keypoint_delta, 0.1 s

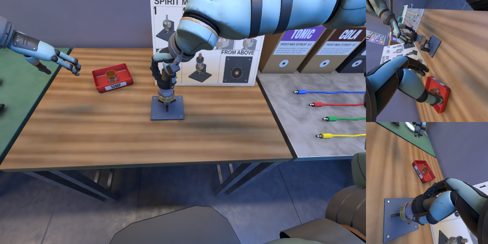R -43 310 365, 0 100 0, -75 0 66, 45, tips 13 10 104, 18 67 105, 4 68 105. L -329 291 368, -6 94 33, -100 -4 -8, 62, tips 13 -2 105, 18 -77 106, 4 -76 105. Base. Camera 454, 3 82 57, 100 -4 0

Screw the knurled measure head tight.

R499500499487500507519501493t503532492i499481496m500489497 L500500500496500500505500500t500501500i500500500m500500501 B500500500
